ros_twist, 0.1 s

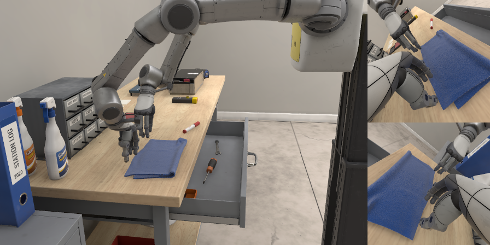R 672 37 220, 1 0 -100, 6 100 0, 44, tips 14 21 134, 26 81 135, 7 81 135, -11 43 71. L 672 256 218, 0 0 -100, -2 100 0, 44, tips 14 -20 134, 25 -80 135, 6 -80 135, -11 -44 71. Camera 281 1288 688, 18 -93 -32, -98 -18 -3

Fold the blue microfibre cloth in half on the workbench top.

right_twist: {linear: {x: 0.016, y: 0.002, z: -0.005}, angular: {x: -0.01, y: 0.02, z: 0.16}}
right_gripper: {position: 0.044}
right_thumb: {thumb_x: 0.000, thumb_y: 0.000, thumb_z: 0.000}
right_index: {index_x: 0.000, index_y: 0.000, index_z: 0.000}
right_middle: {middle_x: 0.000, middle_y: 0.000, middle_z: 0.000}
right_ring: {ring_x: 0.000, ring_y: 0.000, ring_z: 0.000}
left_twist: {linear: {x: 0.001, y: -0.004, z: 0.000}, angular: {x: 0.00, y: 0.00, z: 0.00}}
left_gripper: {position: 0.043}
left_thumb: {thumb_x: 0.000, thumb_y: 0.000, thumb_z: 0.000}
left_index: {index_x: 0.000, index_y: 0.000, index_z: 0.000}
left_middle: {middle_x: 0.000, middle_y: 0.000, middle_z: 0.000}
left_ring: {ring_x: 0.000, ring_y: 0.000, ring_z: 0.000}
